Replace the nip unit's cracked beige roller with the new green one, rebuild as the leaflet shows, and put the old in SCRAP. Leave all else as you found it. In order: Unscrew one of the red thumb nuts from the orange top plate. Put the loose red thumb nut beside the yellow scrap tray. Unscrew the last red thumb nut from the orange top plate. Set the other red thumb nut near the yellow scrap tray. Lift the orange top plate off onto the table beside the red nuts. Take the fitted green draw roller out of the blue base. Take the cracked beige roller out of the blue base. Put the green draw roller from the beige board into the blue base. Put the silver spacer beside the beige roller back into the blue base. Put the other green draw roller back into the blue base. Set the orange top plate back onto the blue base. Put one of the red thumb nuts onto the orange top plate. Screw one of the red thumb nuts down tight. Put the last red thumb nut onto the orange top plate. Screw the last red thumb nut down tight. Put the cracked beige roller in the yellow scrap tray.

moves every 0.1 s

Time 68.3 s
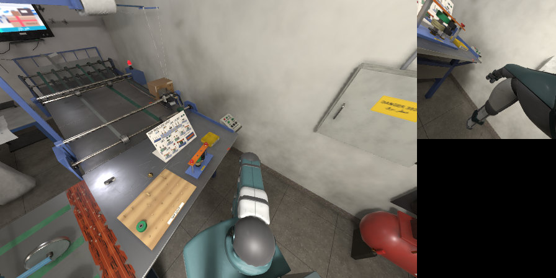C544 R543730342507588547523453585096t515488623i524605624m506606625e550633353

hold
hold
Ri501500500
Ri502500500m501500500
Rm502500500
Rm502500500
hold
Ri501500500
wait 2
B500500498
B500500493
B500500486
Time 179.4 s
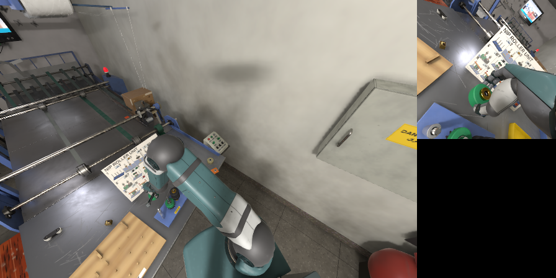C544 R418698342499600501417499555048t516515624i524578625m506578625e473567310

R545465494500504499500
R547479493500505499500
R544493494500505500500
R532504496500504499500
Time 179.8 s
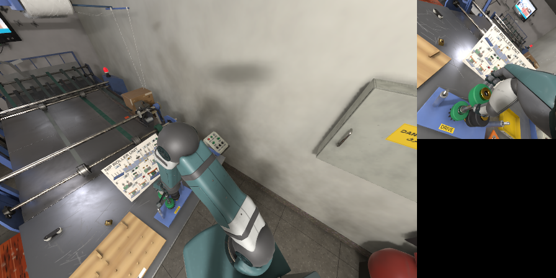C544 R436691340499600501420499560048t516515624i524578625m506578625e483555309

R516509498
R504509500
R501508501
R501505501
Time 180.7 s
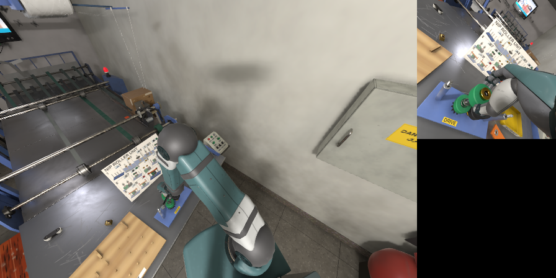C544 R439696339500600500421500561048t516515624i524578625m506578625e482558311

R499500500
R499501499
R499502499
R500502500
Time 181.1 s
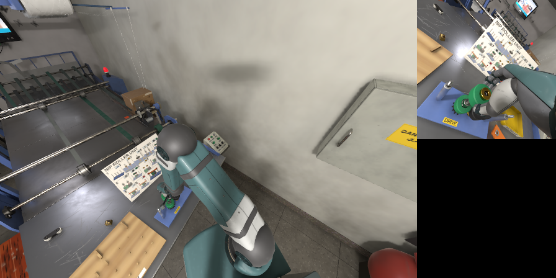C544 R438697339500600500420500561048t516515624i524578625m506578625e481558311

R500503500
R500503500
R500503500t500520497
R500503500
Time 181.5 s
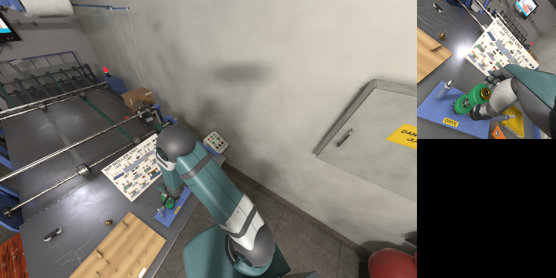C544 R438698339500600500420500561048t515515624i524578625m506578625e480560311

R500503500
R500503500
R500502500
hold
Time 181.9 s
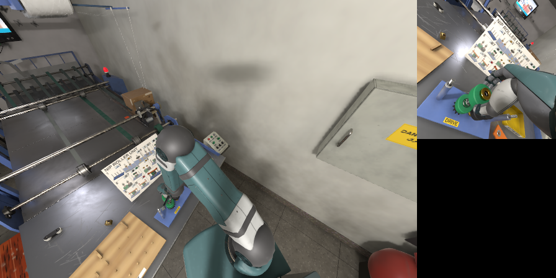C544 R438699339500600500420500561048t515514624i524577625m506577625e480561312

hold
hold
hold
R500504500
R500510500
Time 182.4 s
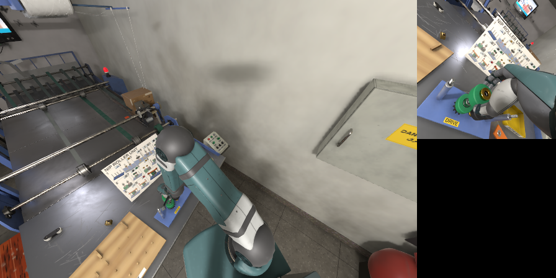C544 R438700339500600500420500561048t515514624i524577625m506577625e479561312

R500519500
R500524500
R500523500
R500517500
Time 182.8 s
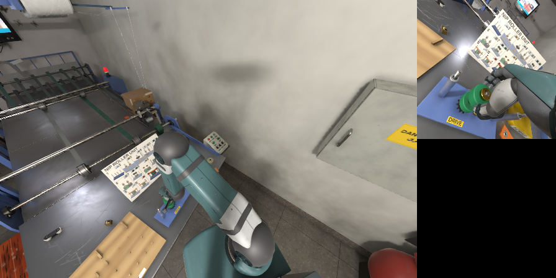C544 R438708339500600500420500561048t515514624i524577625m506577625e475569315

R501509500
hold
hold
hold
R500500500t500516498i500494500m500492499
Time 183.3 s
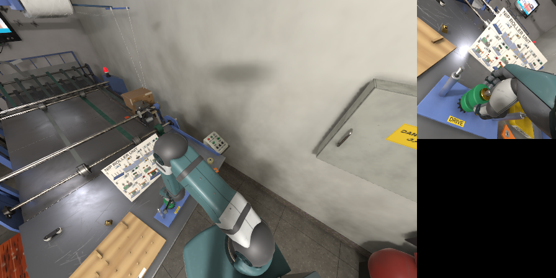C544 R438711339500600500420500561048t515514624i524577625m506577625e474571316

Rt500505500i500498500m500497500
Rt500499500i500501500m500501500
Rt500497500i500503500m500503500
Rt500495500i500505500m500505500
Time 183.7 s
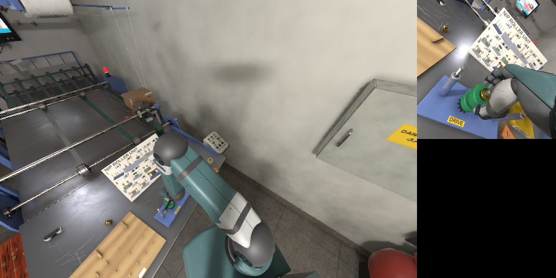C544 R438711339500600500420500561052t515512624i524579625m506579626e474571316

Rt500489500i499513500m500513500
Rt500491500i499510500m500510500
Rt500495500i500507500
hold
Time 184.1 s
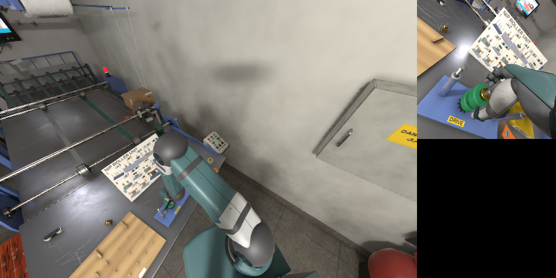C544 R438711339500600500420500561073t515503624i524590626m507590626e474571316

hold
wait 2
R500491500
R500482500
R500473500
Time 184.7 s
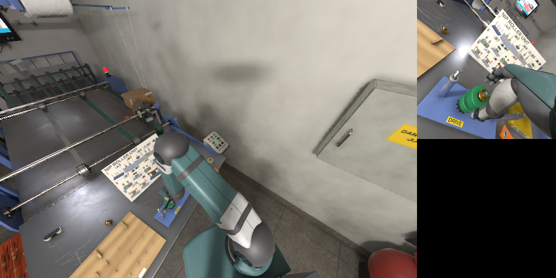C544 R438707339500600500420500561072t515503625i524590626m507590626e476568315

R502469502500501500500
R509470516501503500500
R517476531502505499500
R524487543502507498500
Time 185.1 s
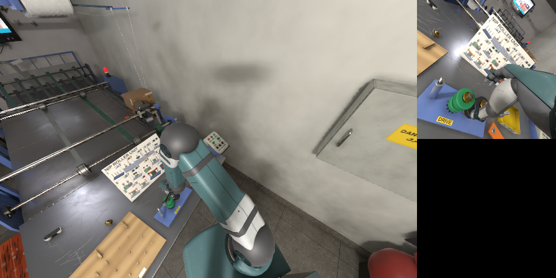C544 R441696346500600502423499564072t515503625i524590626m507590626e483558314

R529495549502508497500
R534498550503509497500
R537498548503508497500
R539501546503508497500
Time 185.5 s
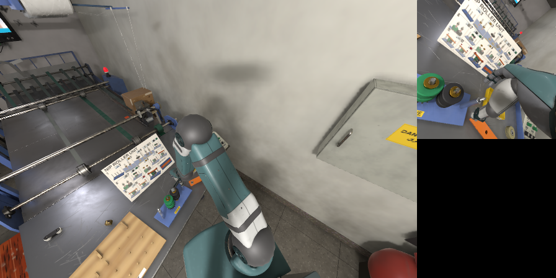C544 R454694365504600505431500572072t515503625i524590626m507590626e492558322

R540507543503508497500
R539519539503507497500
R538530534502507497500
R538537531502507498500
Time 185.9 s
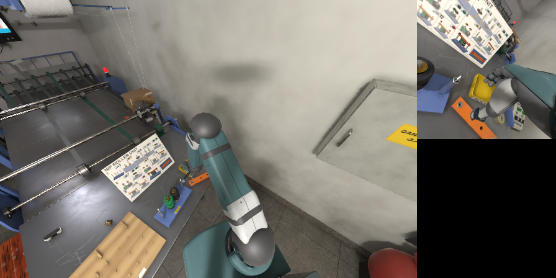C544 R468701381509599507439500579072t515503625i524590626m507590626e498565332

R539537529502506498500
R540537528502506497500
R539536526502506497500
R534538521502505498500
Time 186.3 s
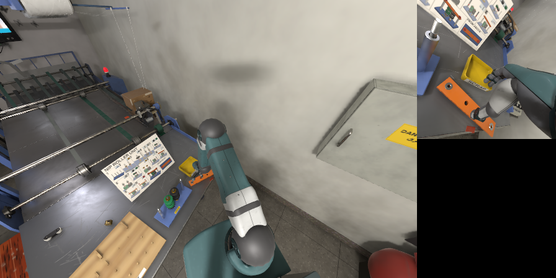C544 R484716392513599508446500584072t515503625i524590626m507590626e504579344

R526537516502504498500
R515528509501502499500
R506517503
R501509500
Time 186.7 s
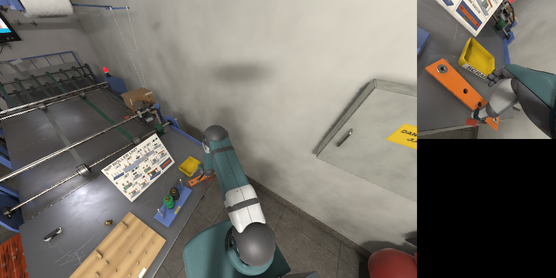C544 R491728396515599509449500586072t515503625i524590626m507590626e507590349

R500506500
R500504500
R500503500
hold
